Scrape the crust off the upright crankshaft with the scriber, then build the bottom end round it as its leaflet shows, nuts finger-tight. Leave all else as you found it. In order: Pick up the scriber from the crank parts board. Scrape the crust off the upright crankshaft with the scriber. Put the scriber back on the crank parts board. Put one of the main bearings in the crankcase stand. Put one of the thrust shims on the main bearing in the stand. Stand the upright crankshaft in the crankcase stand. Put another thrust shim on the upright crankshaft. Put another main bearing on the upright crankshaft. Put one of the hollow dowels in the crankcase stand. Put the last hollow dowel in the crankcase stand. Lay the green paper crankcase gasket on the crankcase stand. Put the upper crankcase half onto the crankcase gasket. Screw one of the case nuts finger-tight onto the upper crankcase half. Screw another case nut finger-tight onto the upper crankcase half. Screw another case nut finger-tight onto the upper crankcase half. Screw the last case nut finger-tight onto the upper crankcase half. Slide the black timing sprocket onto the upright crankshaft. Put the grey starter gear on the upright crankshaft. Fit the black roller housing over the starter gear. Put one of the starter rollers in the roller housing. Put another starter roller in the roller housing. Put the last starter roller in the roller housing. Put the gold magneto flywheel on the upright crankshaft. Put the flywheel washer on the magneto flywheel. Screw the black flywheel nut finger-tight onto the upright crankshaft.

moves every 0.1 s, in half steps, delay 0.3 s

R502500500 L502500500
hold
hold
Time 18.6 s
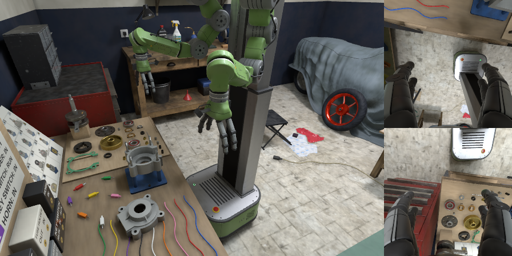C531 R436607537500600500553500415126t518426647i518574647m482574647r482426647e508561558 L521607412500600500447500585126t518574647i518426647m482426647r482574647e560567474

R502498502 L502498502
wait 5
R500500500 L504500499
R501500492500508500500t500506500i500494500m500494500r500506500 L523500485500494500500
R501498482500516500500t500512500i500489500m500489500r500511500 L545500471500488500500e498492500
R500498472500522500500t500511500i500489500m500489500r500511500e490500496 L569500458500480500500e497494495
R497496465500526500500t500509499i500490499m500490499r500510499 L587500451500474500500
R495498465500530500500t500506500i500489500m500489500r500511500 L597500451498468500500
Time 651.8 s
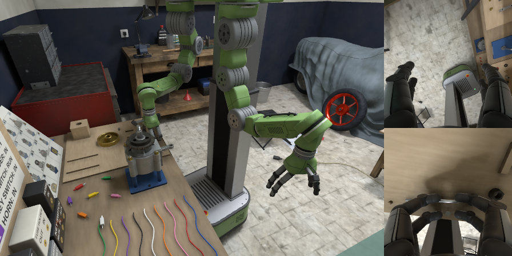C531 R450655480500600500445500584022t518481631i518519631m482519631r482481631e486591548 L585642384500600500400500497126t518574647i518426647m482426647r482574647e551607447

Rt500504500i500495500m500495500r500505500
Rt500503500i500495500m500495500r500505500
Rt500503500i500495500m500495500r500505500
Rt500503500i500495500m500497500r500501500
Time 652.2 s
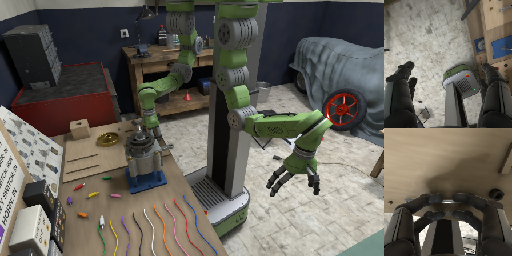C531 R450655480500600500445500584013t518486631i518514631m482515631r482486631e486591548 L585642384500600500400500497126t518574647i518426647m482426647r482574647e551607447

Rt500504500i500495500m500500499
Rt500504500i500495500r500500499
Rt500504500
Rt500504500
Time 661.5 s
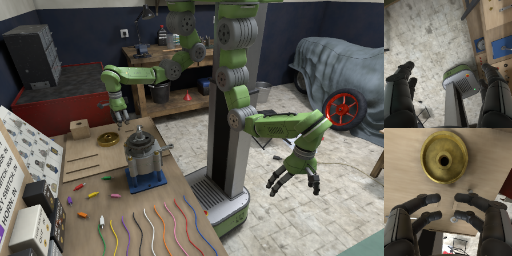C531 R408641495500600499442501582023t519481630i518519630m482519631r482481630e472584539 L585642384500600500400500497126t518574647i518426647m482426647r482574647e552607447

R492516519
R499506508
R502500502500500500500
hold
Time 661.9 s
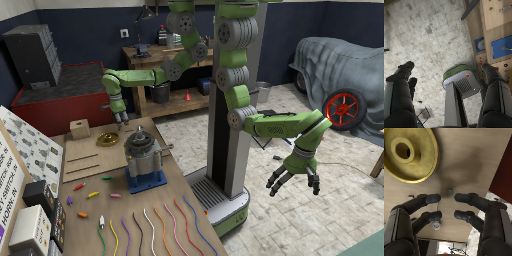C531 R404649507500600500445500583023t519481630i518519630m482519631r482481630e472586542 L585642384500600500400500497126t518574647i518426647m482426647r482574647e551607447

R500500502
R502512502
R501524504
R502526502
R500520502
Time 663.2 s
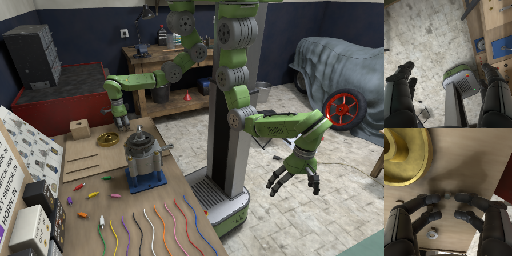C531 R404655508500600500445500584023t519481630i518519630m482519631r482481630e473588543 L585642384500600500400500497126t518574647i518426647m482426647r482574647e551607447

Rt500503500i500495500m500495500r500505500
Rt500503500i500495500m500495500r500505500
Rt500503500i500495500m500495500r500505500
Rt500498500i500501500m500495500r500505500
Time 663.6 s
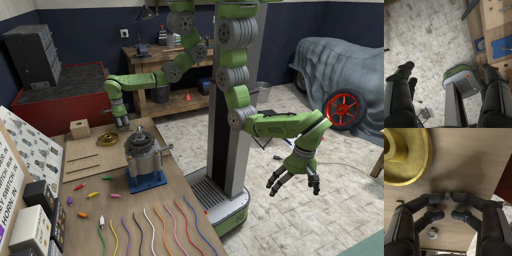C531 R404655508500600500445500584011t519486630i518513630m482513631r482486630e473588543 L585642384500600500400500497126t518574647i518426647m482426647r482574647e551607447

R500500502i500501500m500495500r500505501
Rt500501499i500498499m500499499r500501500
Rt500505498i500493497m500496496r500504497
Rt500506498i500492496m500494496r500505496
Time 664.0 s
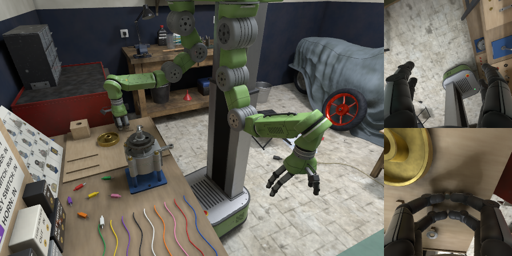C531 R404655508500600500445500584009t519487631i518511631m482507631r482492631e473588543 L585642384500600500400500497126t518574647i518426647m482426647r482574647e551607447

Ri500494497m500495497r500504497
Ri500493497
R502498502m500495497r500505497
R502492502t500505498i500492496m500494497r500506497
R500480502t500506497i500490495m500492496r500507496
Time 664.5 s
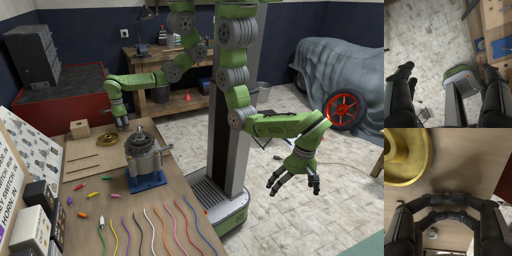C531 R404655508500600500445500584006t519488630i518510631m482505630r482493630e472588543 L585642384500600500400500497126t518574647i518426647m482426647r482574647e551607447

R500468502
R500462502t500508496i500488494m500491495r500509495
R502474502t500508495i500487492m500490494r500510494
hold
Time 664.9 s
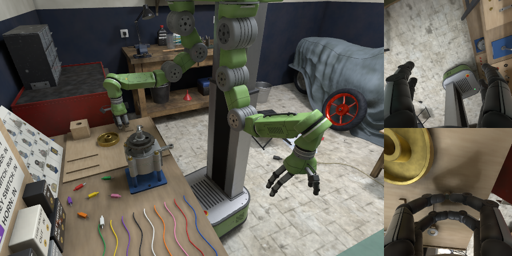C531 R404653508500600500445500584006t519488631i518510631m482505630r482493630e473588543 L585642384500600500400500497126t518574647i518426647m482426647r482574647e551607447

Rt500509494i500486491m500488493r500512493
hold
R502498498
R517486485
R534474468500502500500
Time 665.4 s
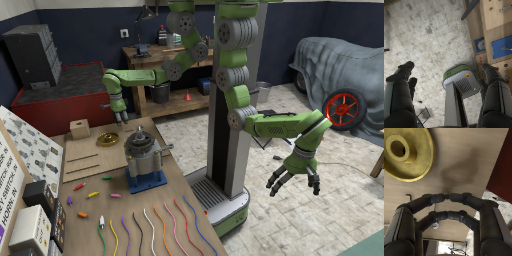C531 R404648508500600500445500584006t519488631i518510631m482505630r482493630e473586543 L585642384500600500400500497126t518574647i518426647m482426647r482574647e551607447

R552462451500506500500
R562454438500510500500
R565448433500514500500
R566446429498516498500e508498489
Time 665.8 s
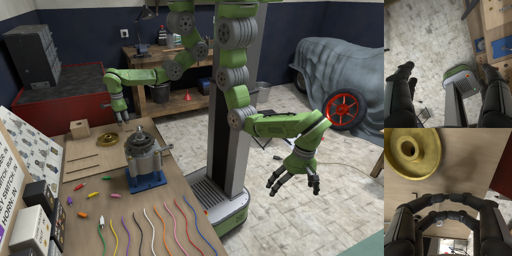C531 R407646505500600500445500584006t519488631i518510631m482505630r482493630e474585543 L585642384500600500400500497126t518574647i518426647m482426647r482574647e551607447

R566446427498518498500
R564446426500518498500
R562444426500518498500
R563444424498520498500e491488462 Le500498500
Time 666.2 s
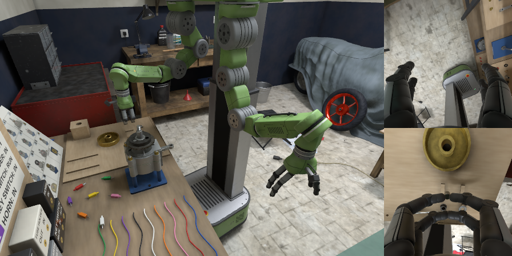C531 R420636491499600500453499588006t519488631i518510631m482505630r482493630e478583542 L585642384500600500400500497126t518574647i518426647m482426647r482574647e551607447

R561444424498522498500e492486456
R559444421498522498500e491478452
R559446421500522500500e494470446
R557446421498522500500e496468442
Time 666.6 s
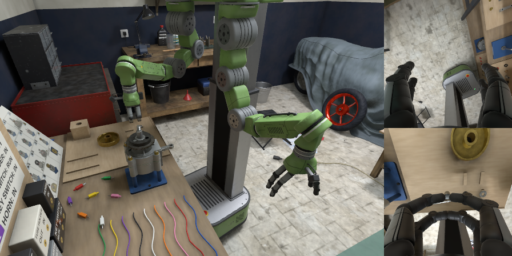C531 R433624475499600500466499594006t519488631i518510631m482505630r482493630e477581536 L585642384500600500400500497126t518574647i518426647m482426647r482574647e551607447

R555446421498522500500
R554448418498522498500
R554452416498522498500
R550454414498520500500e504458425
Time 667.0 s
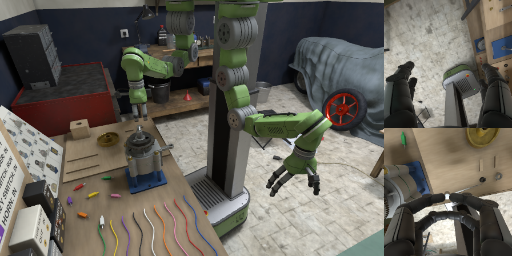C531 R446613458499600501481499598006t519488631i518510631m482505630r482493630e476575525 L585642384500600500400500497126t518574647i518426647m482426647r482574647e551607447

R547462409498520500500e506454424
R542472406498520500500e506454422
R531494410498520500500e504472423
R517516420496516501500e500492433
